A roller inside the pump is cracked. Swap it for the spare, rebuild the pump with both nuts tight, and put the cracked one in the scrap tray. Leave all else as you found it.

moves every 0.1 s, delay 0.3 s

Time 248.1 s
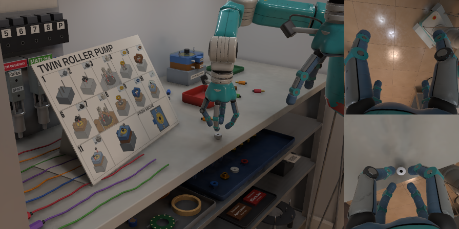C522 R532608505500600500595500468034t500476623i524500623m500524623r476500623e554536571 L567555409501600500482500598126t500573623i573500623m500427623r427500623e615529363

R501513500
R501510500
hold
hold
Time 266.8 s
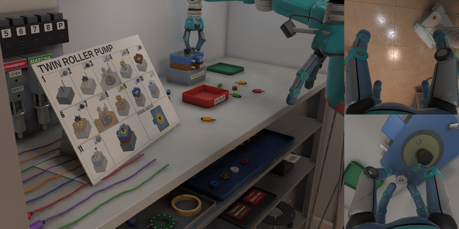C522 R523586659500600500413500549034t500476623i524500623m500524623r476500623e586530625 L567555409501600500482500598126t500573623i573500623m500427623r427500623e615529363

R502499500500447500500
R500499500500446500500e499499499
R500499500500446499500
R500498500500447500500
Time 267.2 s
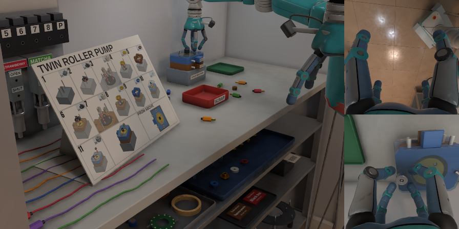C522 R523586659500600500404500471034t500476623i524500623m500524623r476500623e587531626 L567555409501600500482500598126t500573623i573500623m500427623r427500623e615529363

R501499500500447500500
R501499500500446500500
R501499500500446499500
R501498500500447499500
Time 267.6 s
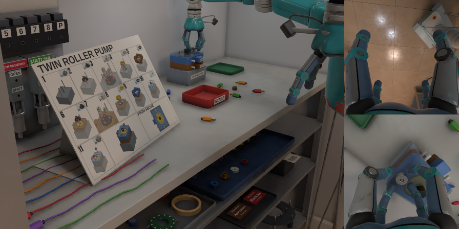C522 R523586659500600500455500411034t500476623i524500623m500524623r476500623e587532626 L567555409501600500482500598126t500573623i573500623m500427623r427500623e615529363

R501499500500446500500t500503500i497500500m500497500r504500500e501497500
R501499501499446500500t500511500i489500500m500489500r511500500
R501498500499449500500t500504499i494500498m500494498r506500498
R501499500500467500500t500502500i498500500m500498500r502500500
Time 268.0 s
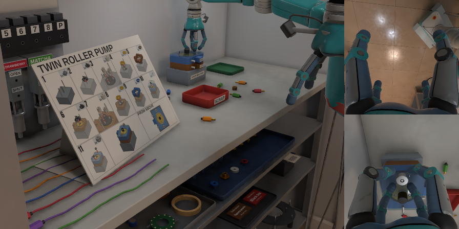C522 R523586659500600500533500406033t500477623i524500623m500524623r477500623e587532626 L567555409501600500482500598126t500573623i573500623m500427623r427500623e615529363

Rt500504500i496500500m500495500r504500500
Rt500504501i497500501m500497501r503500501
R501499500500504500500t500504500i496500500m500495500r504500500
R500499500500522500500t500504498i495500498m500494497r506500497
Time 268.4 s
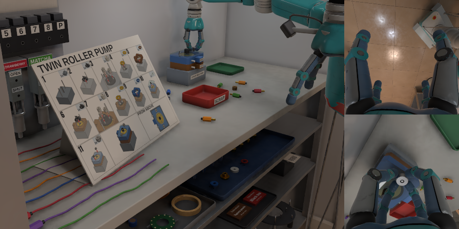C522 R523586659500600500574500433021t500483623i518500623m500517623r483500623e587532626 L567555409501600500482500598126t500573623i573500623m500427623r427500623e615529363

R500499500500541500500t500510494i486500492m500484491r515500491
R501499500500551500500t500516490i478500485m500476484r523500485
R501498500501553501500t500516490i477500485m500475484r523500485
R500497500501554501500e500495499
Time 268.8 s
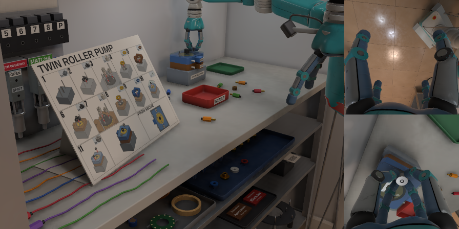C522 R523586659500600500549500413015t500486623i515500623m500515623r486500623e587532626 L567555409501600500482500598126t500573623i573500623m500427623r427500623e615529363

R500497500500554501500t500511494i484500491m500482490r516500491
R500497500500553501500i485500492m500483491r515500492
R500497500500553500500t500512493i482500490m500481489r517500490
R500498500500554500500t500514492i480500488m500478487r520500488
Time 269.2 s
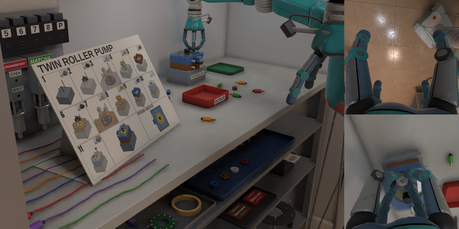C522 R523587659500600500471500404014t500487622i514500622m500514623r487500622e587531626 L567555409501600500482500598126t500573623i573500623m500427623r427500623e615529363

R500498500500554501500t500516490i477500486m500476484r522500486
R500497500500553501500e499497499
R500497500500553501500m500477485
R500497500501554501500i478500486
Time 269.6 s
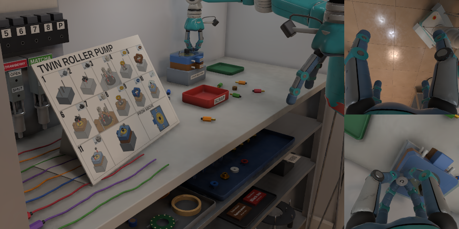C522 R523587659500600500411500454013t500487622i514500622m500514622r487500622e587532626 L567555409501600500482500598126t500573623i573500623m500427623r427500623e615529363

R500497500500554501500
R500497500500554501500
R500497500500554500500e497497497
R499497500500554500500
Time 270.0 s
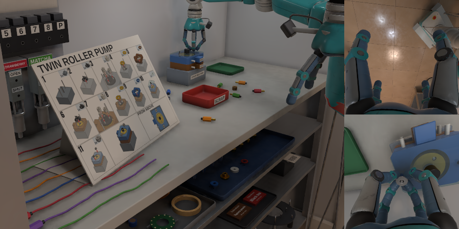C522 R523587659500600500405500531013t500487622i514500622m500514622r487500622e587531626 L567555409501600500482500598126t500573623i573500623m500427623r427500623e615529363

R499497501501553501500
R500497501501553501500
R500497501500554501500
R500497501500554501500
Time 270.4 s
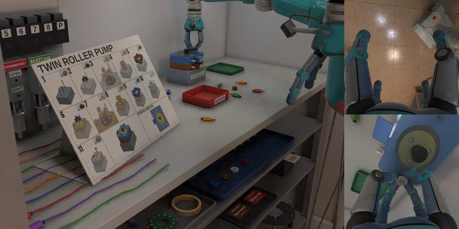C522 R523587659501600500457500590013t500487622i514500622m500514622r487500622e586530625 L567555409501600500482500598126t500573623i573500623m500427623r427500623e615529363

R500497501501553501500e499496498
R500497501501554501500
R500497501501554501500
R500497501500554501500
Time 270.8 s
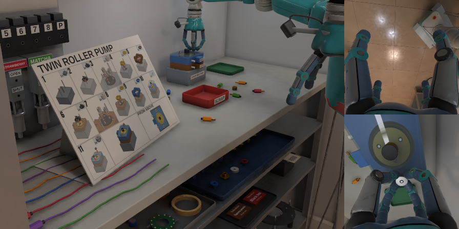C522 R523587659500600500534500594013t500487622i514500622m500514622r487500622e586529625 L567555409501600500482500598126t500573623i573500623m500427623r427500623e615529363

R500497501500553501500t500513493i482500490m500481489r518500490
R500497501501553500500t500505498i493500497m500492497r507500497
R500497501501551500500t500499500i501500500m500501500r499500500e498497497
R500497501500533501500t500498500i502500500m500502500r498500500
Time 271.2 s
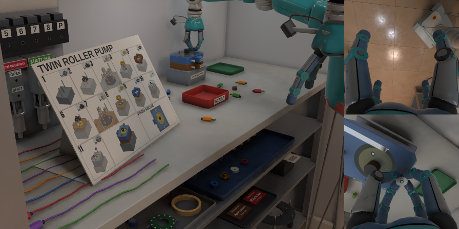C522 R523587659500600500592500540013t500487622i514500622m500514622r487500622e586529625 L567555409501600500482500598126t500573623i573500623m500427623r427500623e615529363

R500497501500513501500t500497499i503500499m500502499r498500499
Rt500496500i504500500m500503499r497500499
R501499500t500493500i507500500m500507499r493500499
Rt500493501i506500501m500507500r493500500
